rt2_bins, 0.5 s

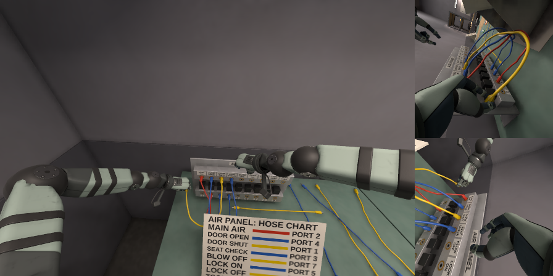R 540 -95 1168, 43 -14 -89, 46 88 8, 17, tips 13 19 105, 13 60 105, 5 37 62, -9 34 55. L 546 159 988, 39 -8 -92, -17 97 -16, 3, tips 13 -29 105, 13 -50 106, 5 -38 53, -8 -36 47. Base. Camera 143 10 1596, 81 9 -58, 11 -99 0

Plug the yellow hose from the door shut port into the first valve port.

0 125 116 135 132 138 102 203 128 128 128 128 128 128 128 128 128 128 128 128 130 116 79 126 141 107 255 128 128 128 128 128 128 128 128 128 128 128 128 128 128 128
